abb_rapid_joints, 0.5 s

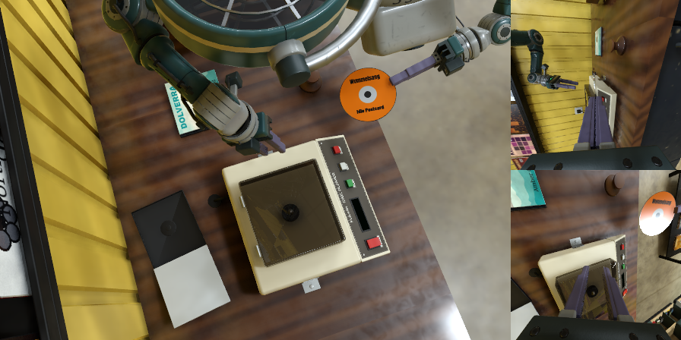R joints -30 60 17 131 77 -78 42, 221 -243 164, 12 38 -92, 25 88 40, 25. L joints -18 55 -41 102 142 -44 -38, 143 64 120, 11 -97 -23, -8 22 -97, 0. Torso joints 716. Camera 481 -359 1034, -25 8 -96, 31 95 0
T_ROB_R: MoveAbsJ [-30.1,60.2,17.3,130.7,77.2,-78.3,42.3], vmax, fine, tool0;
T_ROB_R: g_MoveTo 25.3;
T_ROB_L: MoveAbsJ [-17.9,54.7,-40.9,101.9,142.2,-43.8,-38.2], vmax, fine, tool0;
T_ROB_L: g_MoveTo 0.2;
Set_torso [716.0];

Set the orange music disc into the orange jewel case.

T_ROB_R: MoveAbsJ [-31.0,48.6,19.8,128.4,83.6,-70.9,43.4], vmax, fine, tool0;
T_ROB_R: g_MoveTo 24.3;
T_ROB_L: MoveAbsJ [-21.9,53.1,-34.7,119.4,140.1,-17.1,-18.2], vmax, fine, tool0;
T_ROB_L: g_MoveTo 0.0;
